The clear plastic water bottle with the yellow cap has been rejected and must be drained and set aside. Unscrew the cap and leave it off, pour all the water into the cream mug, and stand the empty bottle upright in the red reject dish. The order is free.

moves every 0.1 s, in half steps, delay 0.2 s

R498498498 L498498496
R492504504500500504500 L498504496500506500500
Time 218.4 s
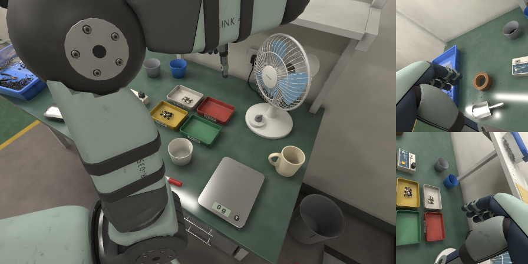C551 R513572361500600500476500597080t513490603i518589604m503589605r489590602e479521289 L406566380500600500524500403081t513510603i518411604m503411605r489410602e393533288

R482516512500500508500e498506528 L500512496500516500500
R474526524498502512500e499510540 L500518498500522500500
R469532531496502516500e509510536 L498520498500524500500
R465538537498502522500e519510534 L498520498500528498500
R461546541498502524500 L502522496500532500500
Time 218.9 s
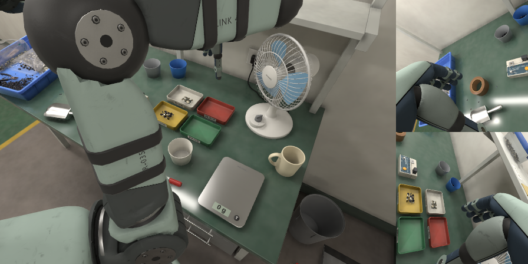C551 R508577366491600498476500597080t513490603i518589604m503589605r489590602e479523295 L406570380499600500510500401081t513510603i518411604m503411605r489410602e386532288

R459550545496502526500 L504524494502536500500
R457554547496504526500 L502524494502536498500
R455554547498504526500 L502526496500538498500
R455552545498502526500 L500528496500538500500
R455552543496502528500 L502528496500536500500
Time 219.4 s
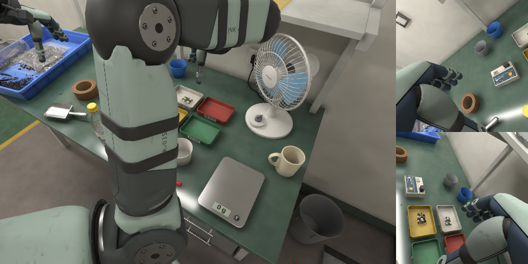C551 R498590377470595495479499598080t513490603i518589604m503589605r489590602e485526304 L407576379500600501481500402081t513510603i518411604m503411605r489410602e376531288

R455554541496504528500 L504526496500536500500
R451556537498504528500 L502526496500536500500
R445558531498504528500 L500526498500536500500
R440560523496504528500 L500526496500538498500
R436560515495504530500 L500528496500538498500
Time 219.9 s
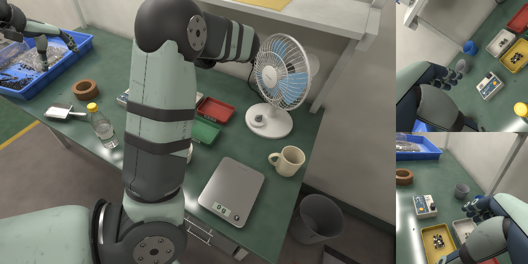C551 R483606390444583492482497598080t513490603i518589604m503589605r489590602e493536319 L408584379500600500446500416081t513510603i518411604m503411605r489410602e367535291

R436560505495504530500 L500528496500536500500
R438558499498502528500 L502526496500536500500
R440556491498502528500 L504526496500538500500
R440554487496504528500 L504528496500538500500
R438554481496504528500 L502528496500536500500
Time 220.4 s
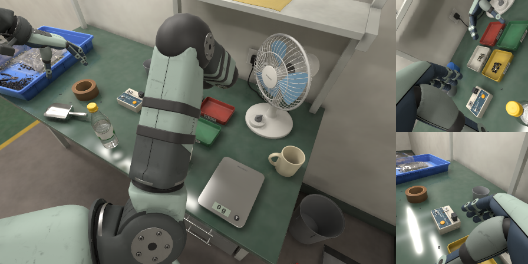C551 R466622392424564491486497599080t513490603i518589604m503589605r489590602e497547330 L409592379500600500420500440081t513510603i518411604m503411605r489410602e363541297

R436554477496502528500 L500528496500536500500
R436554475496502526500 L500526496500536500500
R436554475496504526500 L502526496500536500500
R436552473496504526500e509576532 L504526496500536500500
R440548473498502524500e514580528 L502526496500538500500
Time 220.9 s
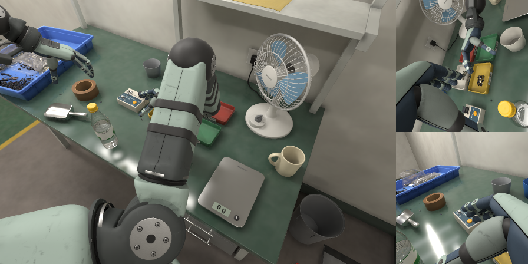C551 R450635387411545491489498599080t513490603i518589604m503589605r489590602e498559337 L410599379500600500406500467081t513510603i518411604m503411605r489410602e363547302

R450544477498502522500e522578520 L502526496500538500500
R458540481498502520500e516576516 L502526496500536498500
R466534483498502516500e508568512 L502528496500536500500
R470526485498500512500e504554508 L500528496500536500500
R480516492e510538502 L502528496500536500500
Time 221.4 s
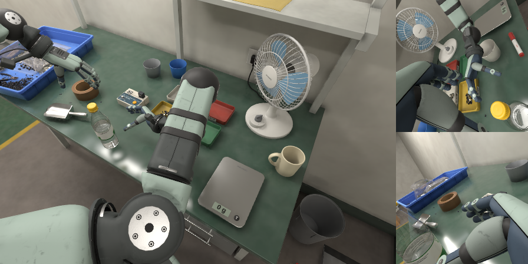C551 R436648382403524492491500600080t513490603i518589604m503589605r489590602e502582344 L411607379500600500400500505081t513510603i518411604m503411605r489410602e367558311

R492506496500500502500e506516500 L502524496500534500500
L502520494500530500500
L500518494500524500500
L500516496500522500500
L500514496500520500500
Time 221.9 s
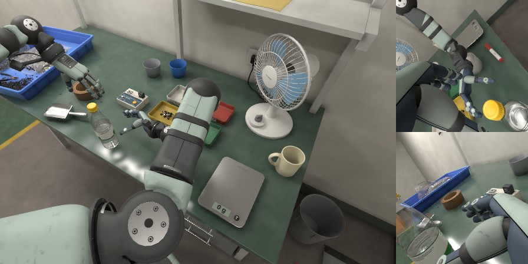C551 R433650381403521492491500600080t513490603i518589604m503589605r489590602e504586344 L412613379500600500405500532081t513510603i518411604m503411605r489410602e372567316

L500510496500516500500
hold
hold
hold
hold
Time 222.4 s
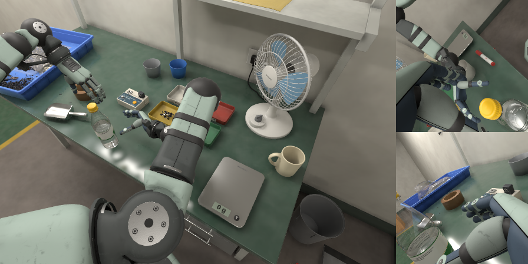C551 R433650381403521492491500600080t513490603i518589604m503589605r489590602e504586344 L412616379500600500410500545081t513510603i518411604m503411605r489410602e377575319

hold
hold
R498498496 L498498490
hold
R498496496 L496498490
R498496496
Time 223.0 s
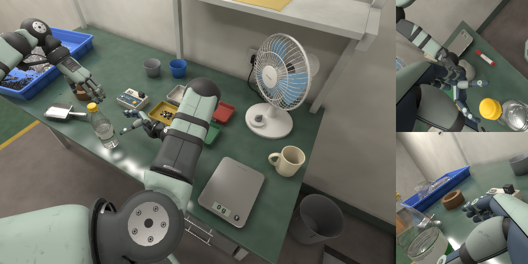C551 R433650381403521492491500600080t513490603i518589604m503589605r489590602e504586344 L412616379500600500410500544081t513510603i518411604m503411605r489410602e376574319

hold
R498500498
R482506498
R460514497
R440516495
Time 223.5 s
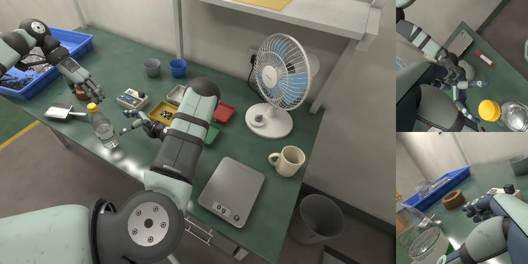C551 R432651381403521492491500600080t513490603i518589604m503589605r489590602e503587345 L412616378500600500410500544081t513510603i518411604m503411605r489410602e376573319

R432514493
R436510493
R444506493
R454502493
R464500493
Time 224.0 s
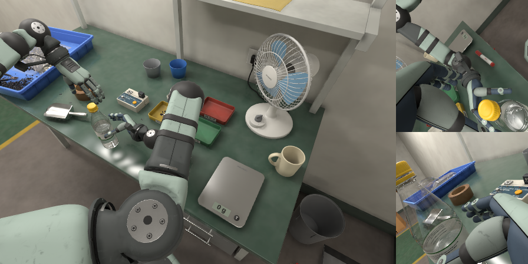C551 R416654380403521491491500600080t513490603i518589604m503589605r489590602e493591347 L412616378500600500410500544081t513510603i518411604m503411605r489410602e376573319

R478498496
hold
R498498498
hold
Rt500501500i500499500m500499500r500499500
Rt500504501i500496501m500496500r500496500
Ri500495501m500495500r500495500
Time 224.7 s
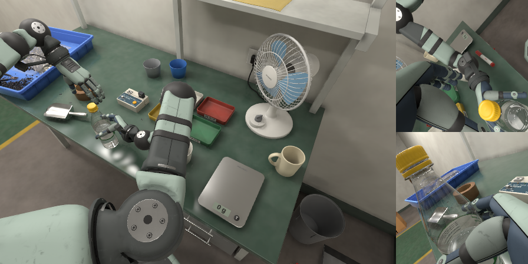C551 R411654379403521492491500600080t513490603i518589604m503589605r489590602e489592348 L412616378500600500410500544081t513510603i518411604m503411605r489410602e376573319

Rt500506501i500493501m500495500r500495500
Rt500507500i500494500m500495500r500495500
Ri500496500m500495500r500495500
Rt500505500i500496500m500495500r500495500
Rt500506500i500495500m500495500r500495500
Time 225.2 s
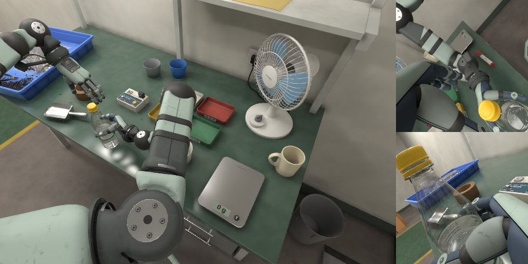C551 R411654379403521492491500600069t513499604i518579605m503582605r490582602e489592348 L412616378500600500410500544081t513510603i518411604m503411605r489410602e376573319

Rt500506500m500495500r500495500
Rt500505500i500496500m500495500r500495500
Rt500502500i500495500m500495500r500495500
Rt499500500i501500500m500495500r499500500
Rt500505500i500499500m500499500r500499500
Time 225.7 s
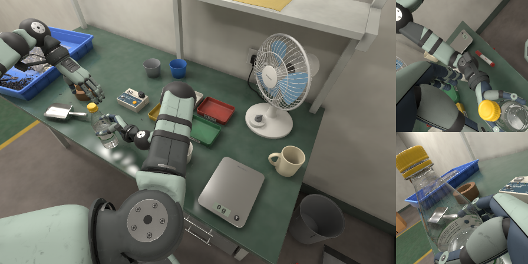C551 R411654379403521492491500600057t513504604i518574605m503575605r490575602e489592348 L412616378500600500410500544081t513510603i518411604m503411605r489410602e376573319

Rt501520499i500492500m500497500r500498500
Rt502533495i499483499m500493499r501496500
Rt503537492i499479498m500489499r500494500
Rt502534492m500489498
R500500498t502534491i500477497m500486498r500493500
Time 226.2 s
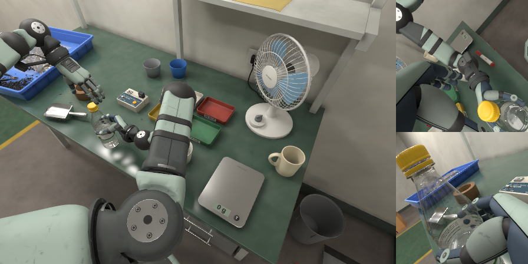C551 R411654379403521492491500600051t513509604i518573605m503574605r490575602e489592348 L412616378500600500410500544081t513510603i518411604m503411605r489410602e376573319

R500502498
R500504498
R500506498
hold
hold
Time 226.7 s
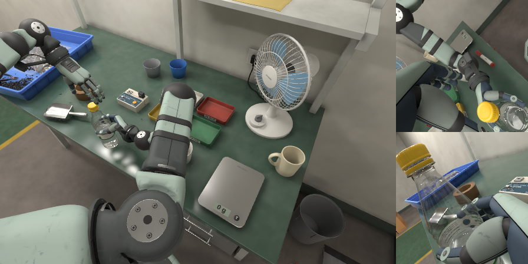C551 R411655379402520492491499600050t514510604i519572605m503573605r490574602e489592348 L412616378500600500410500544081t513510603i518411604m503411605r489410602e376573319

L500512500t500498501i500502501m500503500r500503500
L500522502t500494501i500506501m500506500r500506500
L502532502t500491501i500509501m500509500r500509500
Rt499534491m500488498 L500534502t500490500i500510500m500510500r500510500
L500534498t500489500i500510500m500511500r500511500
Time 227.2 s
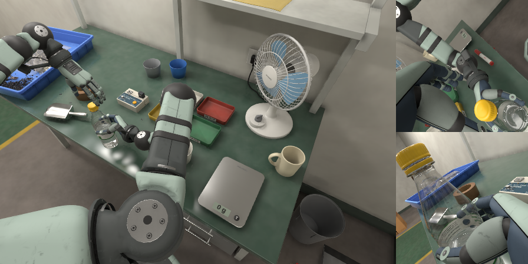C551 R411655379402520492491499600050t515510604i519572605m504573605r490574602e489592348 L412620379500600500410500544075t513505604i518418606m503416605r490416602e377577320

L498530498t500489500i500510500m500511500r500511500
L498526496t500495500i500503500m500502500r500506500
L498520496t501484499i500509500m500504500r500504500
L498510496t500498500i500502500
Lt500494500i500504500
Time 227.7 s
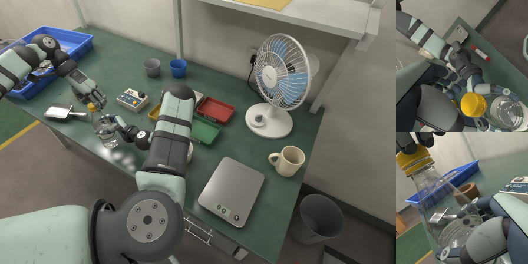C551 R411655379402520492491499600050t514510604i519572605m504573605r490574602e489592348 L412627380500600500410500544052t513492604i518429605m503427605r490429602e377580320

Lt499504500i500499500m500502500r500501500
hold
Lt500499500i500502500m500502500r500502500
Lt500496500i500505500m500505500r500505500
Lm500505500r500505500
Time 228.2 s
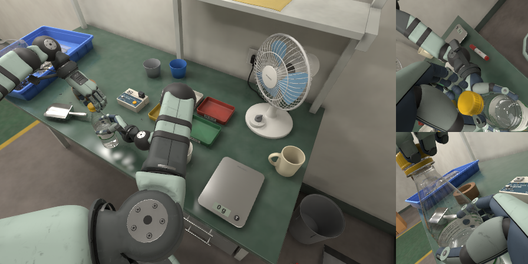C551 R411655379402520492491499600050t514510604i519572605m504573605r490574602e489592348 L412628380500600500410500544044t513488604i518432606m504431605r490431602e377580321

Lt500496500i500506500m500505500r500505500
Lt500496500i500506500m500505500r500505500
Rt498534491r501494500 Li500506500m500505500r500505500
Lt500496500i500506500m500505500r500505500
Lt500501500i500506500m500505500r500505500
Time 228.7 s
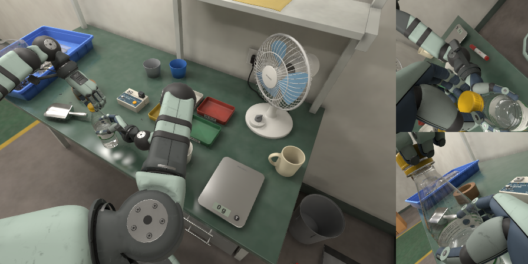C551 R411655379402520492491499600050t514510604i519572605m504573605r490574602e489592348 L412628380500600500410500544031t513483604i518441606m504439605r490438602e377580321

Li500501500m500505500r500505500
Lt500499500i500503499m500501500r500505500
Lt501484497i500509497m500502499r500506500
Lt502472492i499516495m500505498
Lt503468488i499519493m500508496
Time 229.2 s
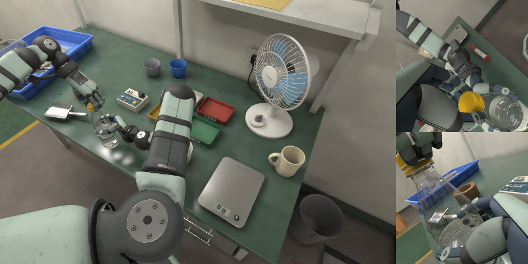C551 R411655379402520492491500600050t514510604i519572605m504573605r490574602e489592348 L412628380500600500410500544026t513482605i518444606m504443606r490447602e377580321

Lm500509496
Lt503469488i499521492m500511496r500502500
Li499522492
Lt502469487m501511496r500501500
Lt503468486
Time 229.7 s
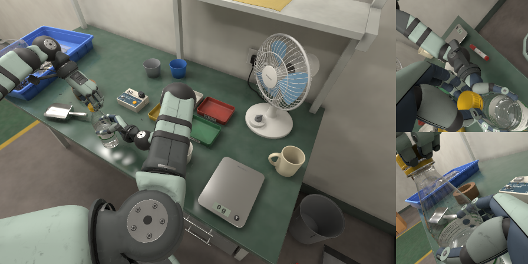C551 R411655379402520492491500600050t514510604i519572605m504573605r490574602e489592348 L412628380500600500410500544024t513480604i517444606m502443605r490451602e377580321

Lt503467486i499523491
hold
hold
Le504500500
hold
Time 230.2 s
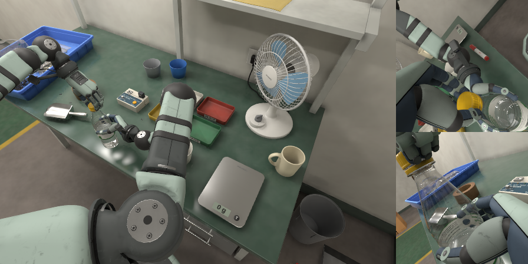C551 R411655380402520492491500600050t514510604i519572605m504573605r490574602e489592348 L412628380500600500410500544024t512480604i514444605m503443605r490451602e377580321

Le508496500
Rt497534491 L500500496500486500500
L500500496500460500500
L498498496500434500500t503467486i503524491
L498498498500416500500
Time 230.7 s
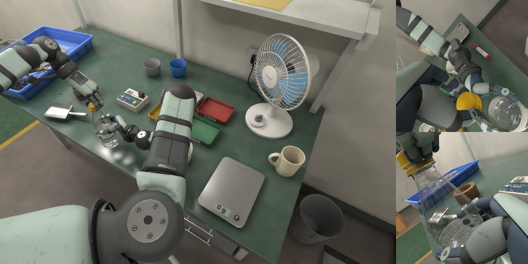C551 R411655380402520491491500600050t514510604i519572605m504573605r490574602e489592348 L413628379500600500405500533024t510480604i514444605m503443605r490451602e373573319

L500498500502404500500t509466486i503522492m501513496r500506498
R500504494500502500500 L500498500502400500500t515465486i503520492r501507497
R500504494 L500496502500398500500t519465486i501516493r501508497
L498496504500398500500t523465486i498513495m499513495
L498496504502398500500t526465486i497511496
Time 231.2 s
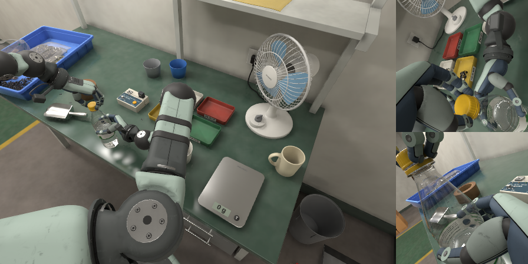C551 R410655379402520491491500600049t512510604i519572605m504573605r490574602e489592348 L413628379500600499413500451019t497479602i519452604m505443605r489450602e359558309

L498496500502398502500
L502498498500400502500t513468487i498519492m501511495r500498501
L504500500500402500500t503469486i499526489r500497501
L504500500500402500500t498470487
L504498500500400500500e604514518
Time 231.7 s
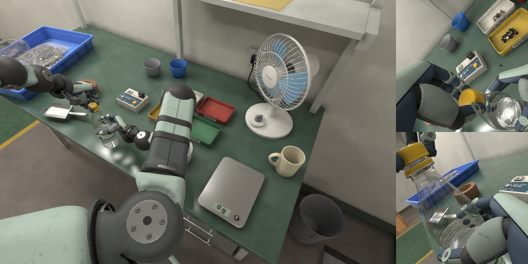C551 R411655379402520492492500600049t512510604i519571605m504572605r490574602e489592348 L412628380500600500487500401021t521477604i518442606m502445605r490453601e368550306

L504498500500408500500i493523490r500502499
Rt500534491m501488498 L502498498500426500500
L500498498500448500500
L500500498500474500500
Lt498469486i504525491
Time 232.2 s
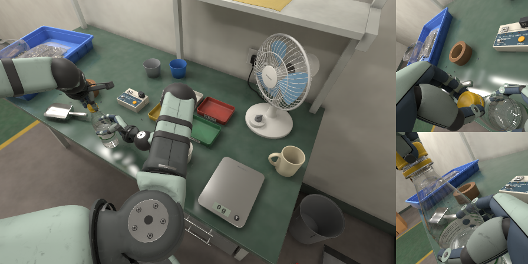C551 R411655379402520492492500600049t512510604i519571605m505572605r491574602e489592348 L413628380500600500557500418022t519478604i512444605m502445604r490455600e391555310

Rt501534491i498479497
Lt496469487i500524491r500499500
Lt497468486i492517493m501512496
R500504498 Lt499471487i493514494r500501500
Lt501471488i496518493m502514495
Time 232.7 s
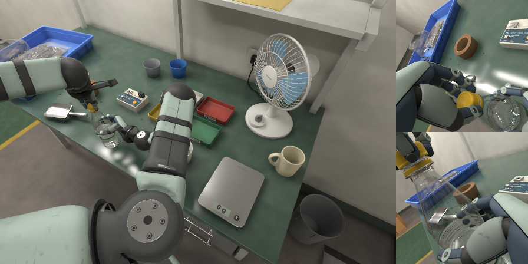C551 R411655379402520492492500600049t512510604i519571605m505572605r491574602e489592348 L413628380500600500559500420020t514477604i521447606m502442605r490453601e393556310

Rt502534491r499494499 L496500498t501470487i497521491r501503499
Lm502515494r501502499
hold
hold
Lt500481494i500514496m501509497r500501500
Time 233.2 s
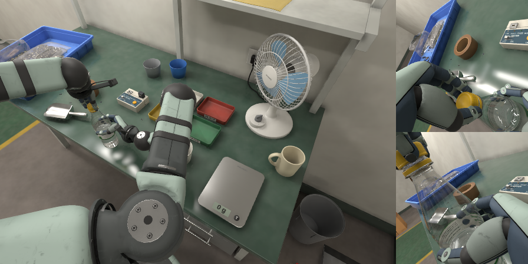C551 R410655379402520492492500600049t512510604i519571605m505572605r490574602e489593348 L413628380500600500559500420021t514477604i517445606m502442605r489454601e393556310

Lt500497500i500502500m501501500r501500500
Lt500501500i500499500m500499500r500499500
L498500498
Li499499500m500499500r500498500
Lt499500500r500498500
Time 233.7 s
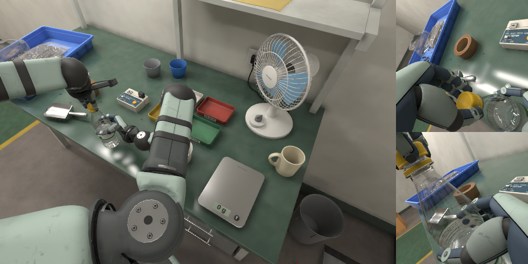C551 R410655379402520492492499600049t512510604i518571605m505572605r490574602e489593348 L413628380500600500559500420025t515480604i519443606m501441605r490453601e393556310

Rt503534491m499488498r500493500 Lt499503500i499497500m500496500r500494500
Lt499508500i499492499m501492500r500488501
Lt498511499i499488498m501490499r500484501
Lt499508500i500490499m501492500r500484501
Lt499504500i500496500m501497500
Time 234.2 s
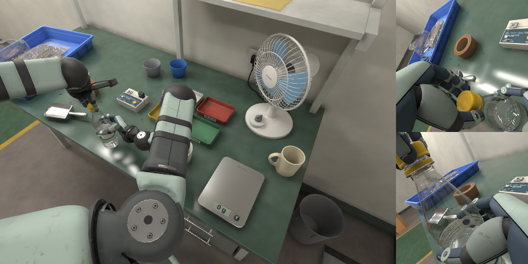C551 R411655380402520492492499600049t513510604i518571605m504572605r490573602e489593348 L413628380500600500559500420040t514486604i517435605m502433605r490442602e393556310

Lm501500500
L498498498500510500500m501502500
L498496498500538500500
L498496496500566500500m500501500
L498498496500584500500
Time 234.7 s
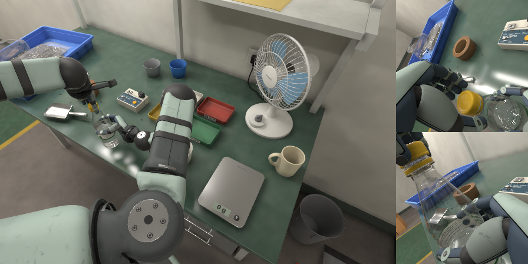C551 R411655380402520492492499600049t513510604i518571605m504572605r490573602e489593348 L413628381500600500549500413047t513491604i517431605m504431605r489431602e389554309

L498500496500594500500
L500500496500598498500
L500498496500598498500e412518496
L498498498500600500500
L498498498500600500500
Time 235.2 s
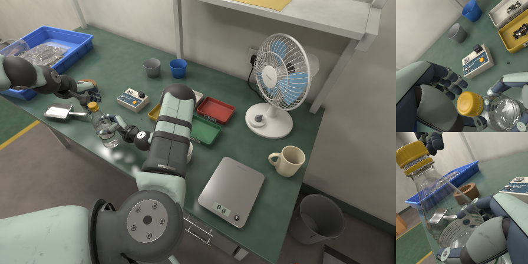C551 R411655380402520492492499600049t513510604i518571605m504572605r490573602e489593348 L413628380500600500467500406047t513491604i517431605m503431605r490431602e364551306

L498500498500598498500
L498500498500598498500
L496500498500598500500
L498500498500598500500
L500500498500598500500
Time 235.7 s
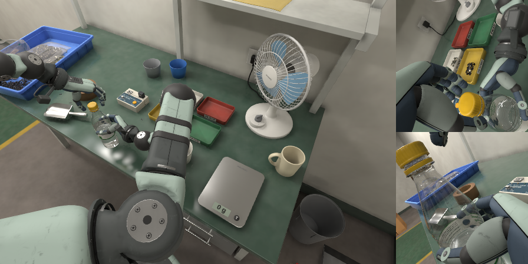C551 R411655380402520492492499600049t513510604i518571605m504572605r490573602e489593348 L413627380500600500408500461047t513491604i517431605m503431605r490431602e359557309

L498500496500592500500
L498500496500574500500
L498500496500550500500
L498498494498524500500
hold
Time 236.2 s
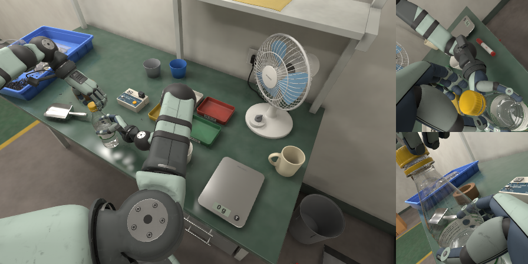C551 R411655380402520492492499600049t513510604i518571605m504572605r490573602e489593348 L413628380501600501408500539047t513491604i517431605m503431605r490431602e374574319

L498498494500500500500
hold
hold
hold
hold
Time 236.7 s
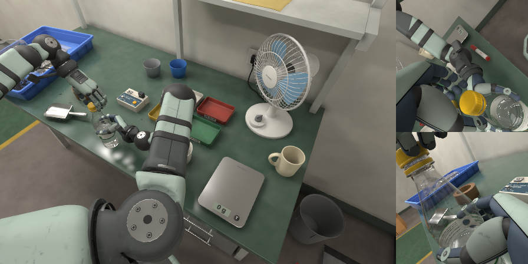C551 R411655380402520492492499600049t513510604i518571605m504572605r490573602e489593348 L413628380501600500410500545047t513491604i517431605m503431605r490431602e378579320

L498500494
L498500492
hold
hold
hold
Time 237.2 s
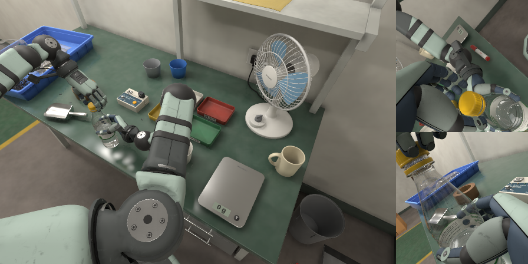C551 R411655380402520492492499600049t513510604i518571605m504572605r490573602e489593348 L413628380500600500410500544047t513491604i517431605m503431605r490431602e377578320

Lt500497500i500503500m500503500r500503500
Lt500494500i500505500m500505500r500505500
Lm500505500r500505500
Lt500496500i500505500m500505500r500505500
Lt500496500i500505500m500505500r500505500
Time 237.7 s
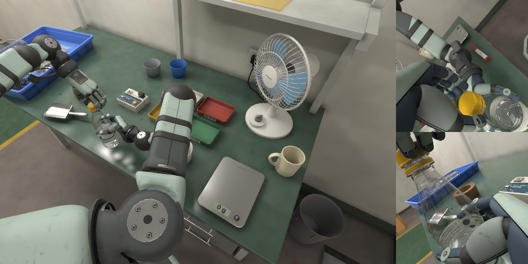C551 R411655380402520492492499600049t513510604i518571605m504572605r490573602e489593348 L413628380501600500410500544040t513487604i517435605m503435605r490435602e377578320

Li500505500m500505500r500505500
Lt500496500i500505500m500505500r500505500
Lt500501500i500505500m500505500r500505500
Li500505500m500505500r500505500
Lt500496499i500502499m500501499r500505500
